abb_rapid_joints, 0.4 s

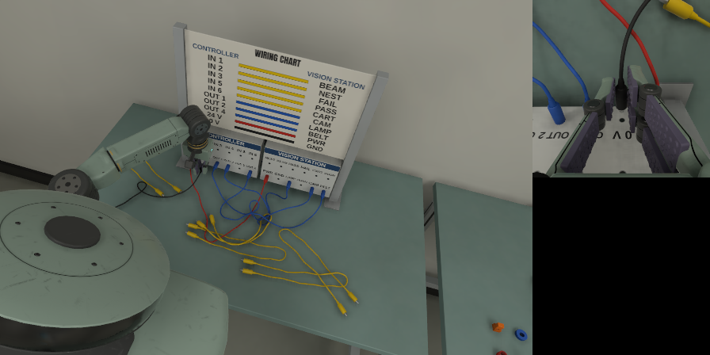R joints -58 96 81 96 89 91 142, 783 86 72, 17 0 -99, 1 100 0, 12. Torso joints 612. Base. Camera -32 -233 1041, 66 8 -75, 24 -96 12
MoveAbsJ [-57.9,96.3,80.6,96.4,88.8,91.1,141.6], vmax, fine, tool0;
g_MoveTo 12.4;
Set_torso [612.2];
Set_base [0.0,0.0,0.0];

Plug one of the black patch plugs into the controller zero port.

MoveAbsJ [-57.4,96.4,80.8,95.4,89.0,91.0,141.9], vmax, fine, tool0;
g_MoveTo 0.3;
